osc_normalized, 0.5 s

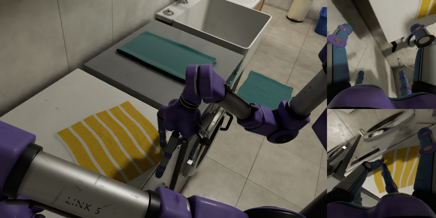R 448 -274 48, 21 2 -98, 94 -29 19, 0, tips 0 -10 182, 124 0 173, 0 7 183, -125 0 172. L 760 64 211, 0 4 -100, -30 -95 -4, 195, tips 0 110 179, 110 0 179, 0 -110 179, -110 0 179. Camera 582 238 725, -14 -70 -70, -99 8 12

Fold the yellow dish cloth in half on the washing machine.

[0.187, -0.117, 0.510, 0.248, -0.006, -0.400, 0.99, 0.000, 0.000, 0.000, -0.028, 0.000, 0.010, 0.000, 0.000, 0.000, 0.033, 0.000, 0.020, 0.000, 0.000, 0.000, 0.000, 0.000, 0.000, -1.00, 0.000, 0.000, 0.000, 0.000, 0.000, 0.000, 0.000, 0.000, 0.000, 0.000, 0.000, 0.000]
